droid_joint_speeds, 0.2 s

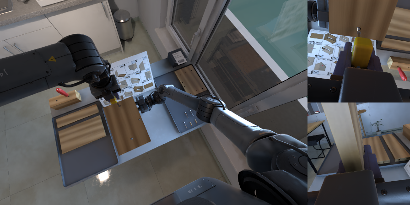R joints 37 13 -63 39 -50 56 -1, 467 38 207, 0 100 2, 100 0 -1, 20. L joints 114 13 -118 99 -65 20 -7, 470 55 432, -1 2 -100, 3 100 2, 26. Torso joints 655. Base. Camera 209 -21 960, 30 -13 -94, -40 -92 0

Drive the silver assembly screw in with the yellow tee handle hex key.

[0.00, 0.00, 0.00, 0.00, 0.00, 0.00, 0.00, 1.00, 0.05, 0.00, -0.07, 0.05, 0.09, 0.00, -0.64, 1.00, 0.000, 0.000, 0.000, 0.00]
